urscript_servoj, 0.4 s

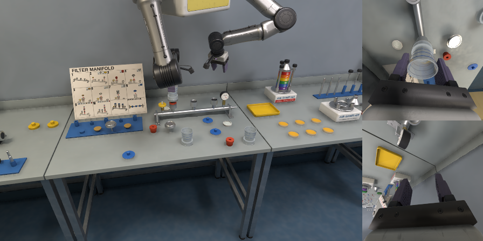R joints -57 23 -38 136 -42 -92 123, -10 -209 280, 9 -41 -91, 98 21 0, 53. L joints -28 8 -45 116 -14 -91 79, 115 34 202, 0 0 -100, -58 82 0, 56. Torso joints 683. Base. Camera -786 846 732, 61 -59 -52, -70 -71 -1
servoj([-1.0018, 0.3995, -0.6658, 2.3651, -0.7396, -1.6050, 2.1538]) # right
rq_move(110) # right
servoj([-0.4884, 0.1404, -0.7889, 2.0314, -0.2520, -1.5842, 1.3802]) # left
rq_move(103) # left
set_torso([0.683])
set_base([0.000, 0.000, 0.0000])

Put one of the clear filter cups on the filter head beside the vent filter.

servoj([-0.4869, 0.1406, -0.7842, 2.0216, -0.2453, -1.5740, 1.3783]) # left
rq_move(130) # left
